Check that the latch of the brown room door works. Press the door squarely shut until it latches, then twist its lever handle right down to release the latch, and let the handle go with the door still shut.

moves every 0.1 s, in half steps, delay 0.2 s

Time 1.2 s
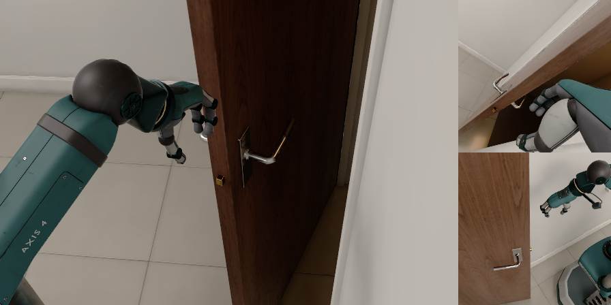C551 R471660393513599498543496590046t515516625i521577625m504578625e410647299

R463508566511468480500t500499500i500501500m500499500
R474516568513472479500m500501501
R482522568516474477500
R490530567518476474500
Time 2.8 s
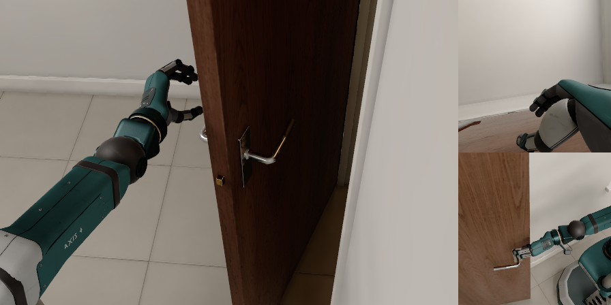C551 R471684437565552555474447581044t515518624i521576625m504576625e415646305

R514532522518500474500
R511522514513500481500
hold
hold
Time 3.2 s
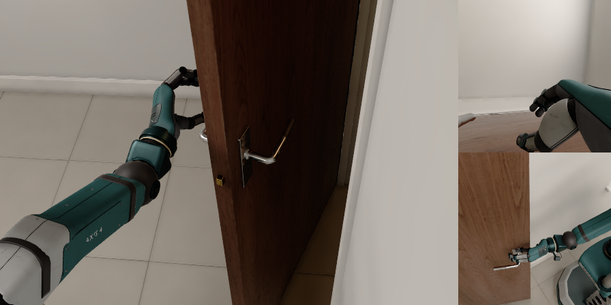C551 R474690442573533560465443574044t515518624i521576625m504576625e419646315

hold
R502500500500500498500
R511500494499502496500
R522500488501506494500
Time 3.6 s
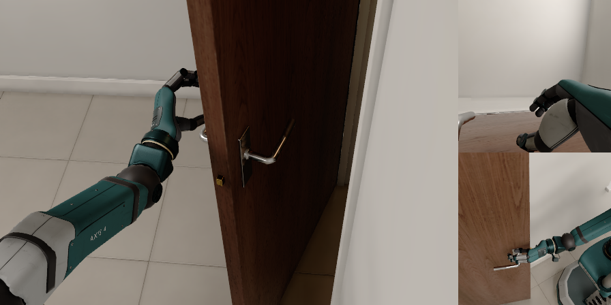C551 R474690442573532560464443574044t515518624i521576625m504576625e419646315

R529500483501508492500
R533502482500508490500
R535502481500508490500
R542502482502510489500t497497500
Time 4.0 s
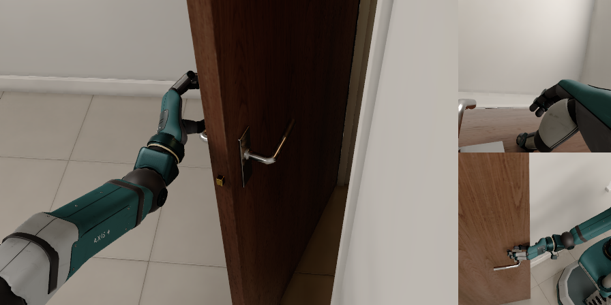C551 R479690439577528557464444575041t517520624i521576625m504576625e420646316

R545502480502510489500t497496500
R549502479500512488500
R557502476500514488500t498497500
R562502475502516487500
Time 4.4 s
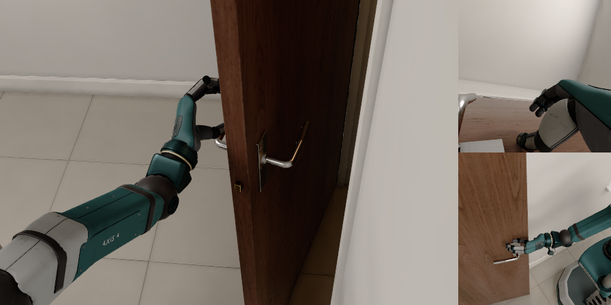C551 R490690435584520550466447578043t516518624i521576625m504576625e421646318

R568502473502516487500t498497500
R571502475502516487500t498497500
R571502475502516487500
R569502477500516490500
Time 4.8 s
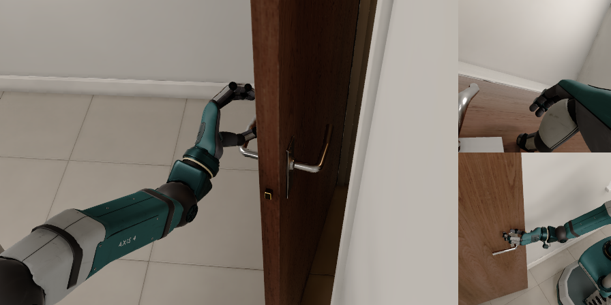C551 R502690431590513542470448580044t515517624i521576625m504576625e424646322

R569502479501514492500
R568502482503514491500t500500501
R564502482503512493500t501501500
R558502485501510494500
